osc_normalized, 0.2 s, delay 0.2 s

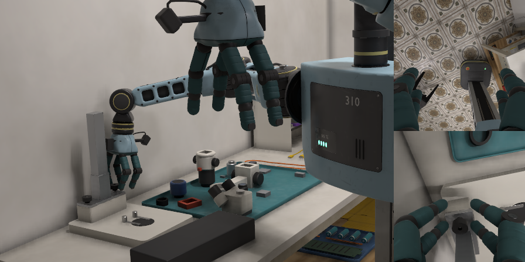R 311 -671 88, 13 5 -99, -27 96 1, 31, tips 18 -24 131, 19 23 131, -19 25 131, -19 -24 131. L 494 237 430, 0 0 -100, 0 -100 0, 112, tips 19 66 131, 19 -66 131, -19 -66 131, -19 66 131. Base. Camera 886 901 567, -45 -87 -20, -88 47 -5

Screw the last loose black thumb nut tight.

[0.003, 0.001, -0.002, 0.000, -0.001, 0.017, 0.43, 0.000, 0.000, 0.000, 0.000, 0.000, 0.000, 0.000, 0.000, 0.000, 0.000, 0.000, 0.000, 0.002, -0.001, -0.001, 0.000, 0.000, 0.000, -1.00, 0.000, 0.000, 0.000, 0.000, 0.000, 0.000, 0.000, 0.000, 0.000, 0.000, 0.000, 0.000, 0.000, 0.000, 0.000]
